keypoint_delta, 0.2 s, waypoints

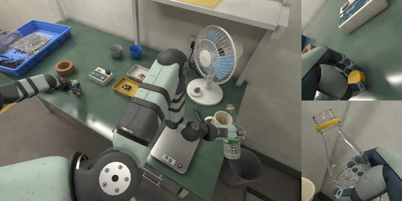R 333 581 320, 61 69 39, 79 -50 -35, 46, tips 13 10 104, 18 68 105, 4 70 105, -10 71 102. L -414 713 626, 0 100 0, -1 0 -100, 22, tips 13 -21 104, 17 -55 105, 3 -57 105, -10 -50 102. Camera 1485, 1 78 63, 100 -1 0

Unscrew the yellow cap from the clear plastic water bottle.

R508504492515493489490507499t502536489i499479496m500487497r500494499 L499501500500500515500500485t502469487i499519493m501513494r500500500
